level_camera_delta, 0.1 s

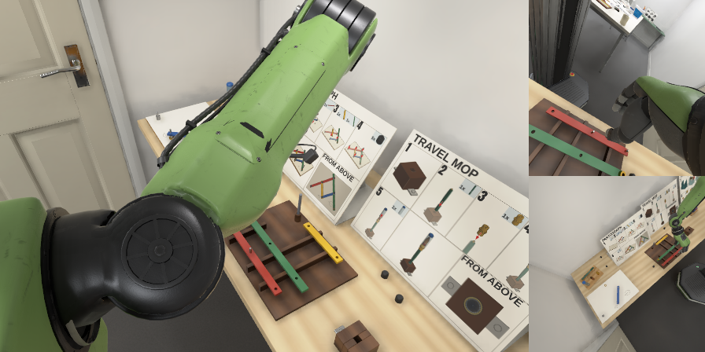R -32 588 584, 0 100 0, -87 0 -50, 37, tips 15 21 125, 21 72 126, 4 73 125, -12 73 122. Base. Camera 755, 0 64 77, 100 0 0

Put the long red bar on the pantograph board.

R500502500500500500501t500500499i500500500m500500500r500500500
